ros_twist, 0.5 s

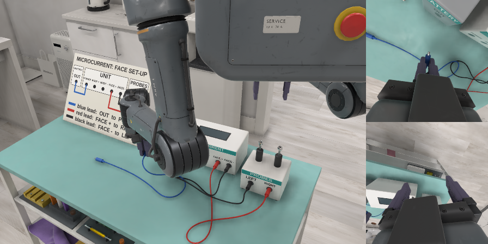R 501 -65 974, 0 0 -100, 0 -100 0, 94. L 283 363 873, 9 -1 -100, -12 -99 0, 11. Base. Camera -560 128 1549, 83 10 -55, 10 -99 -4

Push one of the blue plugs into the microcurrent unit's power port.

right_twist: {linear: {x: 0.000, y: 0.000, z: 0.000}, angular: {x: 0.00, y: 0.00, z: 0.00}}
right_gripper: {position: 0.094}
left_twist: {linear: {x: 0.017, y: -0.082, z: -0.031}, angular: {x: -0.01, y: 0.00, z: -0.49}}
left_gripper: {position: 0.000}
cmd_vel: {linear: {x: 0.000, y: 0.000}, angular: {z: 0.000}}
